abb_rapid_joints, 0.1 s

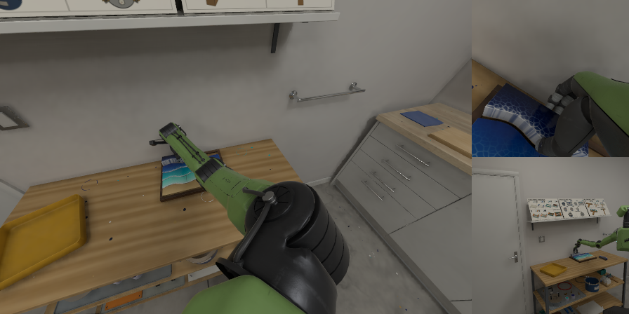R joints 48 20 49 -73 30, 670 -400 904, -9 10 -99, 74 -66 -14, 43, tips 15 18 124, 24 76 125, 6 76 125, -10 43 56. Torso joints 748. Base. Head -57 46. Camera 94 -68 1505, 38 -59 -72, -84 -54 0
MoveAbsJ [47.6,20.4,49.2,-72.5,30.1], vmax, fine, tool0;
g_MoveTo 42.7;
Set_thumb [15.0,18.4,124.5];
Set_index [23.9,75.9,125.2];
Set_middle [5.7,76.4,125.2];
Set_ring [-10.3,43.2,55.5];
Set_torso [748.4];
Set_base [0.0,0.0,0.0];
Set_head [-57.3,45.9];

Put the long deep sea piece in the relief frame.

MoveAbsJ [47.4,20.3,49.2,-72.3,30.3], vmax, fine, tool0;
g_MoveTo 27.9;
Set_thumb [18.4,56.8,111.2];
Set_index [21.5,55.9,120.3];
Set_middle [6.0,56.4,118.3];
Set_ring [-10.2,43.3,55.4];
Set_base [0.1,0.0,0.0];
